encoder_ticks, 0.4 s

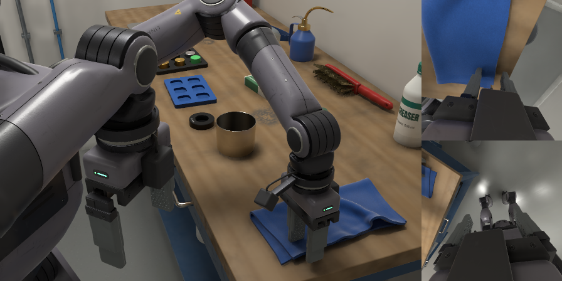R joints 114 3 -80 89 -66 101 -90, 339 34 1087, 0 0 -100, 0 -100 0, 94. L joints -56 141 41 94 116 -62 88, 486 276 905, 4 -2 -100, 76 -64 5, 44. Torso joints 330. Camera 604 -294 1464, -38 75 -53, 90 44 -2
3341,2082,1140,3057,1295,3197,1025,94,1406,3654,2513,3119,3363,1346,3051,44,330

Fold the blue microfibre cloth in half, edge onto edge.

3341,2082,1140,3056,1295,3197,1025,94,1404,3651,2509,3124,3359,1352,3053,33,330
